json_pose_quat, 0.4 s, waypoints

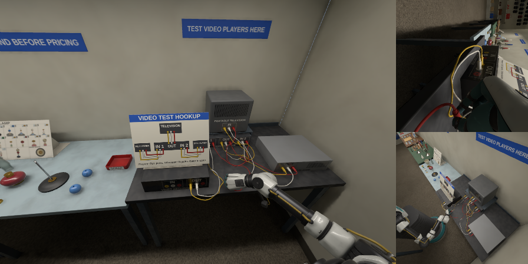R 455 -368 44, 73 -12 -68, 12 99 -4, 0, tips 15 36 125, 16 58 127, 7 45 65, -10 42 58, -22 41 53. Base. Head -21 32. Camera 86 -38 688, 77 -31 -56, -37 -93 1
{"arm": {"position": [0.455, -0.368, 0.044], "rotation": [0.400, 0.045, 0.914, -0.044], "gripper": 0.000, "thumb": [0.015, 0.036, 0.125], "index": [0.016, 0.058, 0.127], "middle": [0.007, 0.045, 0.065], "ring": [-0.010, 0.042, 0.058], "little": [-0.022, 0.041, 0.053]}, "base": [0.000, 0.000, 0.000], "head": [-0.374, 0.565]}

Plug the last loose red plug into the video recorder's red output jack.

{"arm": {"position": [0.419, -0.319, 0.051], "rotation": [0.407, 0.096, 0.905, -0.082], "thumb": [0.017, 0.046, 0.122], "index": [0.018, 0.049, 0.124], "little": [-0.021, 0.041, 0.053]}}
